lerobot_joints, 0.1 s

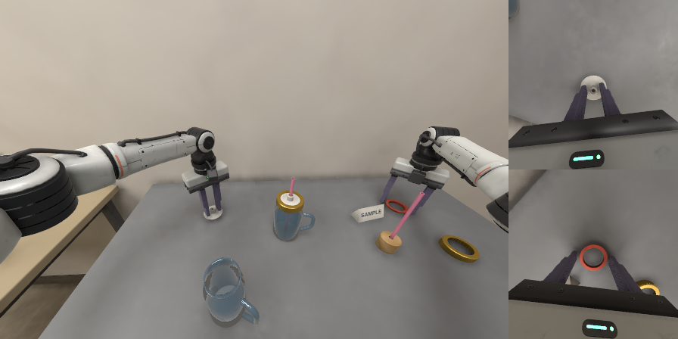R joints 83 47 -72 25 -104 91 -153, 541 -592 17, 0 0 -100, -76 -64 0, 79. L joints 95 7 -106 50 104 -82 71, 597 78 24, 0 0 -100, -50 87 0, 31. Torso joints 322. Base. Camera 159 -12 462, 83 -11 -54, -13 -99 0
{"right_j1.pos": 83.0, "right_j2.pos": 47.2, "right_j3.pos": -71.7, "right_j4.pos": 24.7, "right_j5.pos": -103.8, "right_j6.pos": 91.2, "right_j7.pos": -153.5, "right_grip.pos": 62, "left_j1.pos": 95.2, "left_j2.pos": 6.8, "left_j3.pos": -105.6, "left_j4.pos": 49.6, "left_j5.pos": 103.7, "left_j6.pos": -82.1, "left_j7.pos": 71.0, "left_grip.pos": 24, "t1.pos": 322.2, "forward.pos": 0.0, "left.pos": 0.0, "turn_left.pos": 0.0}

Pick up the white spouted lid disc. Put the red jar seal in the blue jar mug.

{"right_j1.pos": 83.0, "right_j2.pos": 47.0, "right_j3.pos": -71.7, "right_j4.pos": 24.4, "right_j5.pos": -103.9, "right_j6.pos": 91.2, "right_j7.pos": -153.7, "right_grip.pos": 59, "left_j1.pos": 95.1, "left_j2.pos": 6.9, "left_j3.pos": -105.6, "left_j4.pos": 49.6, "left_j5.pos": 103.6, "left_j6.pos": -82.0, "left_j7.pos": 70.9, "left_grip.pos": 24, "t1.pos": 322.2, "forward.pos": -0.1, "left.pos": 0.0, "turn_left.pos": 0.0}
